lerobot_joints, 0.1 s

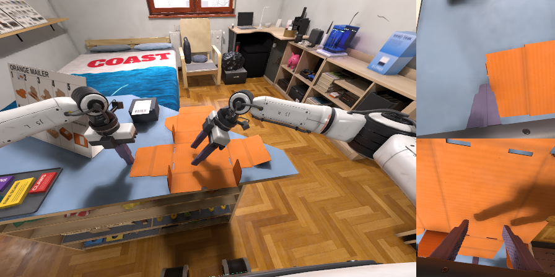R joints 76 31 -83 91 -82 61 -36, 488 6 35, 0 56 -83, -100 0 0, 70. L joints 84 47 -90 92 -95 86 -134, 498 256 12, 0 0 -100, 0 -100 0, 0. Torso joints 255. Base. Head -6 46. Camera 150 -8 465, 69 -7 -72, -10 -99 0
{"right_j1.pos": 76.2, "right_j2.pos": 31.3, "right_j3.pos": -83.4, "right_j4.pos": 91.1, "right_j5.pos": -82.5, "right_j6.pos": 61.0, "right_j7.pos": -36.1, "right_grip.pos": 55, "left_j1.pos": 83.6, "left_j2.pos": 47.0, "left_j3.pos": -89.8, "left_j4.pos": 92.4, "left_j5.pos": -94.7, "left_j6.pos": 85.9, "left_j7.pos": -134.2, "left_grip.pos": 0, "t1.pos": 255.3, "forward.pos": 0.0, "left.pos": 0.0, "turn_left.pos": 0.0, "pan.pos": -6.0, "tilt.pos": 46.1}

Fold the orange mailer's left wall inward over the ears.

{"right_j1.pos": 75.8, "right_j2.pos": 30.9, "right_j3.pos": -83.6, "right_j4.pos": 90.5, "right_j5.pos": -82.7, "right_j6.pos": 60.7, "right_j7.pos": -36.4, "right_grip.pos": 55, "left_j1.pos": 83.4, "left_j2.pos": 46.9, "left_j3.pos": -89.8, "left_j4.pos": 92.3, "left_j5.pos": -94.6, "left_j6.pos": 85.7, "left_j7.pos": -134.3, "left_grip.pos": 0, "t1.pos": 255.0, "forward.pos": 0.0, "left.pos": 0.2, "turn_left.pos": 0.0, "pan.pos": -6.0, "tilt.pos": 46.1}
